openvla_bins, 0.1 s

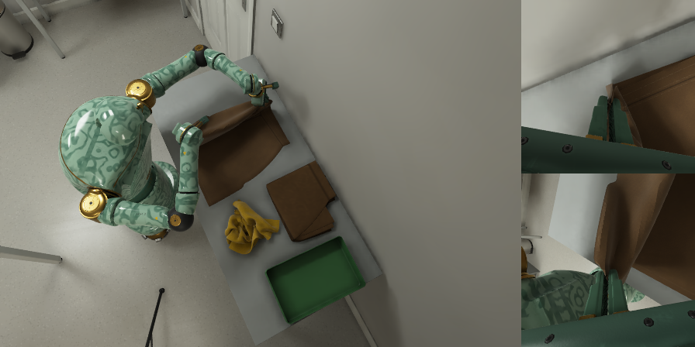R -301 -154 1330, -26 -12 96, 81 51 29, 4. L 25 -344 1512, 32 8 94, -10 99 -5, 5. Base. Camera 2224, 6 -33 -94

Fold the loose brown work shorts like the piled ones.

133 140 128 131 126 129 7 132 136 128 131 124 127 6 128 128 128
